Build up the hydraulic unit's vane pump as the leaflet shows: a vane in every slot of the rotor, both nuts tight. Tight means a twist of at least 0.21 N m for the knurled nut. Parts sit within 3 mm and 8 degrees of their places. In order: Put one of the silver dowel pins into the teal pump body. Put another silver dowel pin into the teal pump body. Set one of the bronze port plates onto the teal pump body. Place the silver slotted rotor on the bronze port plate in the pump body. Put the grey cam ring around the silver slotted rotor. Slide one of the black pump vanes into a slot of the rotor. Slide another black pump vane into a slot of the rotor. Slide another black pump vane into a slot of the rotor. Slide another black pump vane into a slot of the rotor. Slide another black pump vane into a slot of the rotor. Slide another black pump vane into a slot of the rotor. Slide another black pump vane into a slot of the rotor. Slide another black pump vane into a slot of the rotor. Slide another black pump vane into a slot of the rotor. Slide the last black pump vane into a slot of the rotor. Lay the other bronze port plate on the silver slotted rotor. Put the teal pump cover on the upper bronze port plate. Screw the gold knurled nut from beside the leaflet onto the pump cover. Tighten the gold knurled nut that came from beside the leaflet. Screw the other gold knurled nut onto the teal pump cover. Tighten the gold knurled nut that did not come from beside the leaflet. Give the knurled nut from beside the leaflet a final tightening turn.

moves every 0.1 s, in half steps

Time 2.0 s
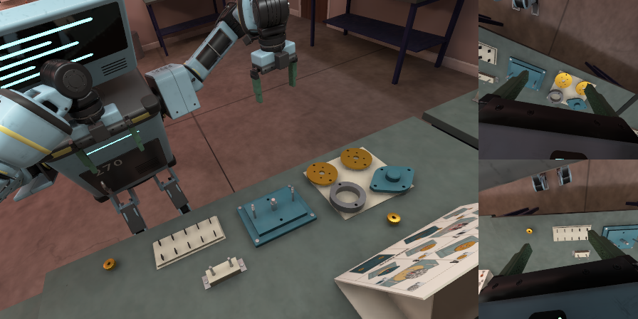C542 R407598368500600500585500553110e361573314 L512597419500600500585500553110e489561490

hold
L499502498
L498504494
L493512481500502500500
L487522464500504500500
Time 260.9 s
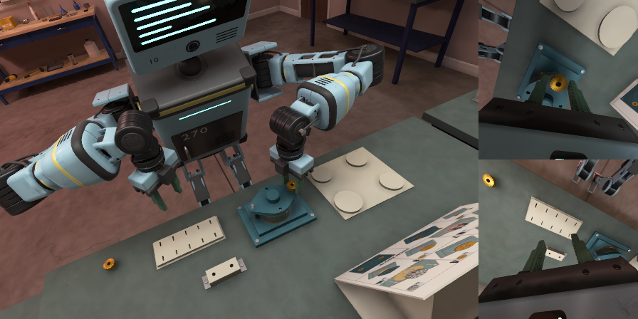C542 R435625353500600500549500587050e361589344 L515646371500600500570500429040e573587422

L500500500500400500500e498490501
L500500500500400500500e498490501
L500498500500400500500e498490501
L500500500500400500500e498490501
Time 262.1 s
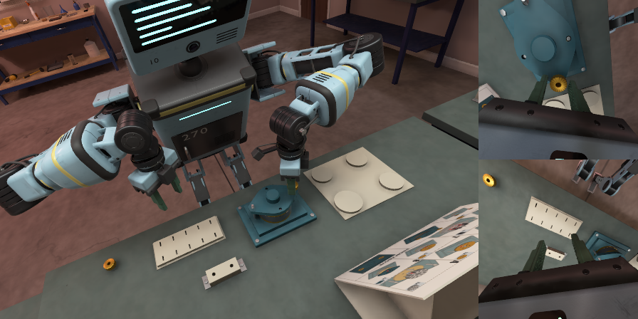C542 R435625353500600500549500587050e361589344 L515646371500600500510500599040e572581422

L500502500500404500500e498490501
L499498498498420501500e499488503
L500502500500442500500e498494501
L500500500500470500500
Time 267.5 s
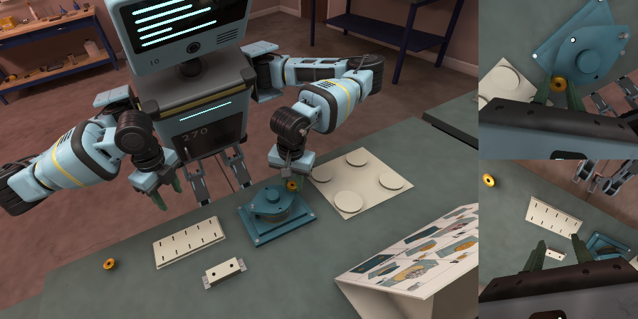C542 R435624353500600500549500587050e361589344 L515646371500600500412500548030e574594421

hold
hold
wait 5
L499500503500498500514
L499500503500498500510
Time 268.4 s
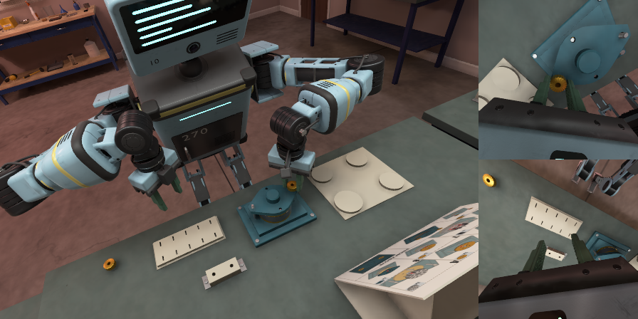C542 R435625353500600500549500587050e361589344 L515646371500600500413500548037e574594421

hold
L500500500500500500500
L500500500500490500500
L500500500500470500500
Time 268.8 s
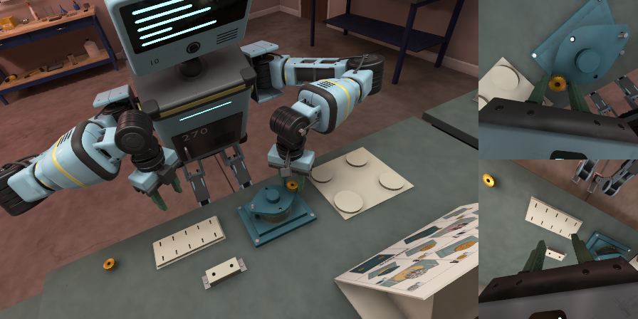C542 R435624353500600500549500587050e361589344 L514646371500600500411500546040e574594421

L502500499500446500500e501492502
L502500499500422500500e498488501
L500500500500406500500e497492499
L499502498500400500500e500494500
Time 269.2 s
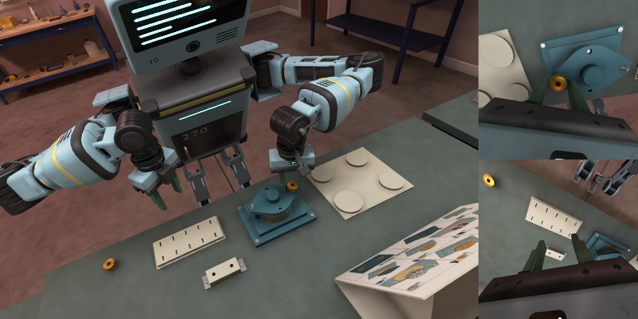C542 R435624353500600500549500587050e361589344 L515646371500600500400500493040e574592421

L500502500501400502500e501496502
L500496500500400500500e501492502
L500500500500400500500e497492499
L498502501500398500500e497494499
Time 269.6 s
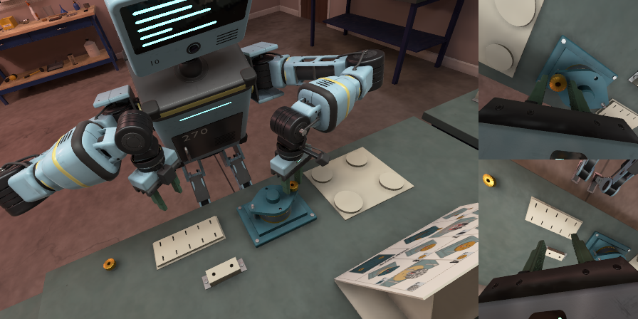C542 R435625353500600500549500587050e361589343 L515647371500600500432500427040e573591421

L500500500500400500500e497492499
L500500500500402500500e497494499
L500500500500400500500e500496500
L500498500500400500500e500492500
